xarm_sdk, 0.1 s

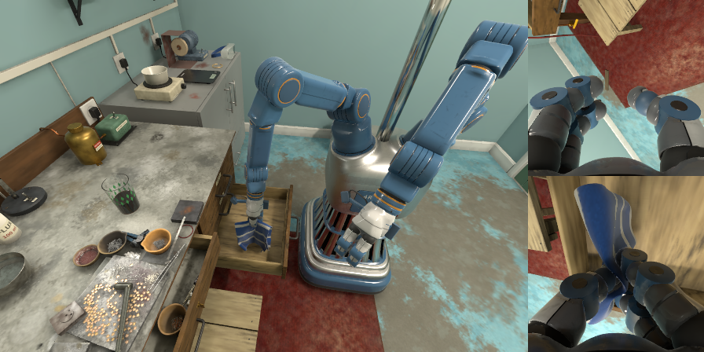R 289 -455 582, 24 0 -97, -97 1 -24, 0, tips 0 -6 116, 18 9 120, -19 7 119. L 536 -190 863, 44 -38 -81, -62 53 -58, 22, tips 0 23 115, 15 -21 117, -15 -22 117. Camera 831 -347 1342, -72 -10 -69, -14 99 1
right.set_servo_cartesian([289.2, -455.3, 581.5, -166.2, 0.0, -90.7])
right.set_gripper_position(0)
right.move_thumb(0.0, -5.8, 115.9)
right.move_index(17.7, 8.6, 119.8)
right.move_middle(-19.2, 6.7, 118.9)
left.set_servo_cartesian([535.7, -190.4, 862.7, -144.6, 0.0, -130.8])
left.set_gripper_position(164)
left.move_thumb(0.0, 23.3, 115.5)
left.move_index(15.0, -21.5, 117.1)
left.move_middle(-15.0, -21.5, 117.1)

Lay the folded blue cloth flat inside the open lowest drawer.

right.set_servo_cartesian([267.7, -456.0, 566.1, -166.2, -0.1, -90.7])
right.set_gripper_position(3)
right.move_thumb(0.0, 1.7, 110.7)
right.move_index(15.5, 2.7, 116.8)
right.move_middle(-15.2, 2.6, 116.8)
left.set_servo_cartesian([535.8, -190.3, 862.8, -144.6, -0.1, -130.8])
left.set_gripper_position(168)
left.move_thumb(0.0, 22.9, 115.6)
left.move_index(15.2, -22.0, 117.8)
left.move_middle(-15.0, -21.9, 117.4)
